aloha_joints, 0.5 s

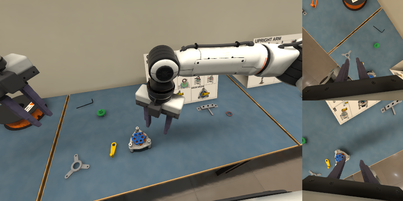R joints 90 28 -91 113 89 -89 -62, 380 -69 169, 0 1 -100, -54 -84 -1, 57. L joints 104 61 -89 113 -78 99 -64, 406 277 266, -1 0 -100, 89 -45 -1, 28. Torso joints 389. Base. Head -9 48. Camera 148 -12 576, 66 -10 -74, -15 -99 0
[1.813, 1.057, -1.562, 1.964, -1.366, 1.734, -1.116, 0.22, 1.567, 0.485, -1.584, 1.971, 1.558, -1.551, -1.087, 0.45, 0.389, 0.000, 0.000, 0.000, -0.149, 0.839]

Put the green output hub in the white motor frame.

[1.652, 0.776, -1.662, 1.610, -1.514, 1.530, -1.035, 0.22, 1.695, 0.879, -1.499, 2.176, 1.736, -1.665, -1.081, 0.45, 0.388, 0.000, 0.000, 0.000, -0.151, 0.838]
